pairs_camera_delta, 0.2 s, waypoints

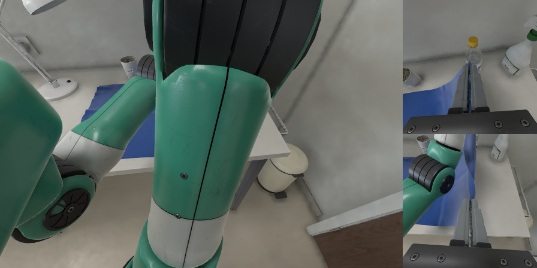R -3 -102 316, -6 -20 98, 100 -6 5, 3. L -49 -413 577, -4 -20 98, 100 -4 3, 3. Base. Head 80 50. Camera 559, 0 -64 -77

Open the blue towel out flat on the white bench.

R: position x=-2 y=+0 z=+0 rotation rx=+0.0 ry=+0.0 rz=+0.1 grip=+3 | L: position x=-2 y=+0 z=+0 rotation rx=+0.1 ry=+0.0 rz=+0.1 grip=+2 | base forward=-3 left=+0 turn_left=+0.1
